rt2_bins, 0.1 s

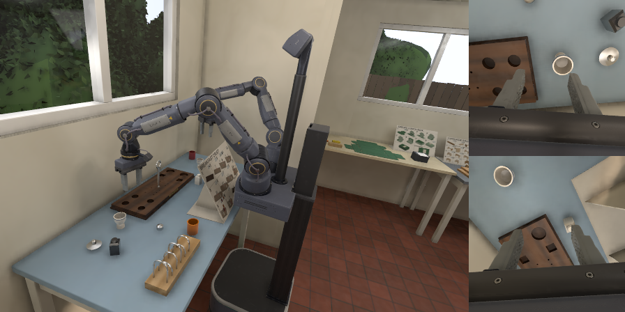R 474 -99 285, 0 0 -100, -95 31 0, 61. L 485 495 206, 0 0 -100, 11 99 0, 55. Base. Camera -175 1153 721, 31 -87 -37, -92 -38 11

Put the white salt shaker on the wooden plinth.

0 125 140 120 128 128 136 117 124 140 125 128 128 142 128 128 128 128
